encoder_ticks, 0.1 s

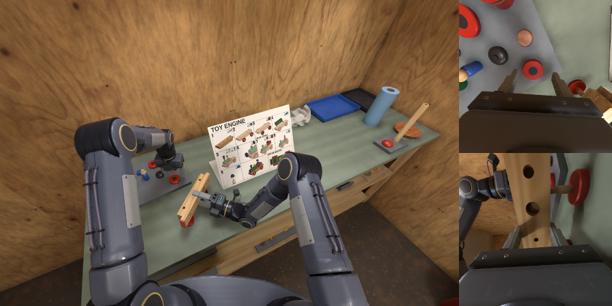R joints -12 84 1 96 -63 -72 85, 448 177 81, 25 97 4, 0 4 -100, 56. L joints 5 53 -12 74 -13 50 -2, 571 308 65, 0 0 -100, 3 -100 0, 70. Torso joints 596. Base. Camera 52 7 771, 69 6 -72, 9 -100 0
1916,3001,2057,3138,1332,1230,3017,56,2107,2653,1915,2889,1897,2614,2023,70,596,0,0,2048

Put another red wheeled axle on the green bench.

1916,3015,2050,3132,1334,1245,3016,70,2107,2652,1915,2888,1897,2615,2023,70,595,0,0,2048
